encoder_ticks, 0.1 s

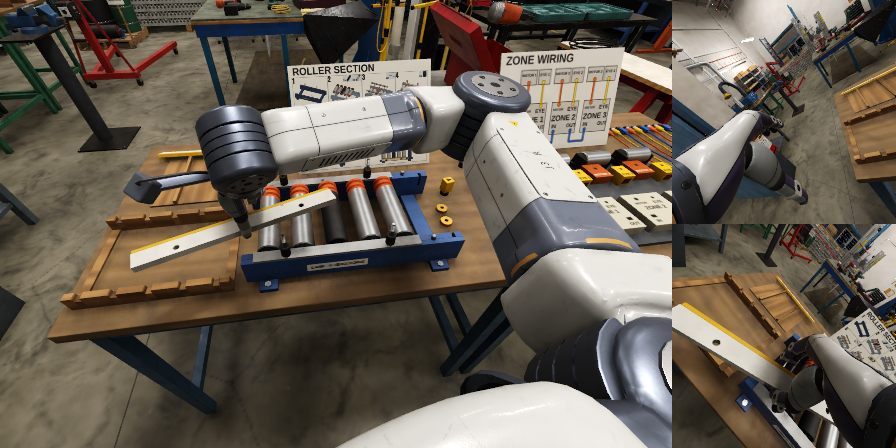R joints 95 31 -86 119 59 -92 87, 506 -50 184, 0 0 -100, 100 0 0, 33, tips 15 21 124, 24 69 126, 7 69 125, -10 43 56, -22 42 51. L joints 104 97 -64 129 81 -70 35, 442 395 374, 42 0 -91, -91 0 -42, 96, tips 15 12 123, 21 -106 124, 4 -106 125, -13 -107 122, -28 -104 102. Torso joints 681. Base. Camera 122 -37 543, 61 -31 -72, -45 -89 0
3123,2401,1068,3401,2720,1004,3032,33,15,21,124,24,69,126,7,69,125,-10,43,56,-22,42,51,3230,3156,1320,3514,2964,1256,2441,96,15,12,123,21,-106,124,4,-106,125,-13,-107,122,-28,-104,102,681,0,0,2048

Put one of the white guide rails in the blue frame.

3124,2400,1068,3401,2722,1003,3032,18,16,38,120,23,61,124,6,61,122,-11,43,56,-21,42,51,3230,3158,1320,3516,2964,1258,2441,96,15,12,123,21,-106,124,4,-106,125,-13,-107,122,-28,-104,102,681,0,0,1974
